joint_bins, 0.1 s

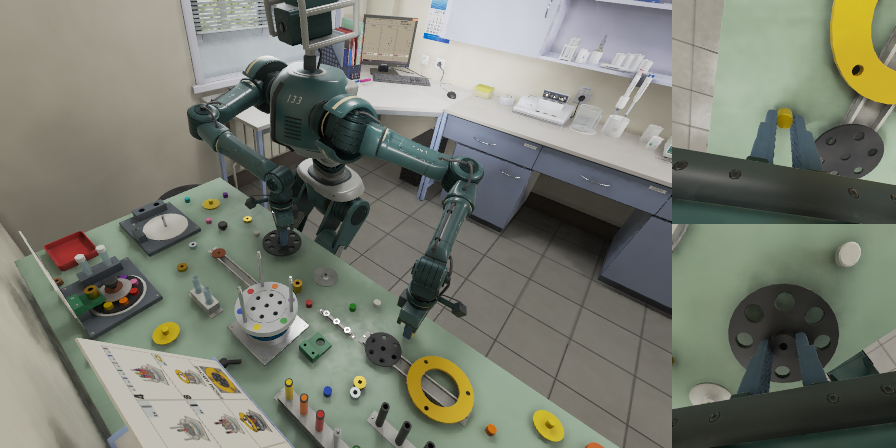R joints 84 -22 -106 87 -95 76 130, 248 184 46, 0 1 -100, -34 -94 -1, 27. L joints 104 125 -119 98 79 -75 -98, 152 628 20, 0 1 -100, 97 26 0, 17. Torso joints 386. Base. Camera 630 855 739, -51 -58 -63, -78 62 7

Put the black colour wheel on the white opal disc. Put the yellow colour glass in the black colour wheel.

133 143 131 137 131 130 121 49 128 128 128 128 128 128 128 25 128 128 128 128
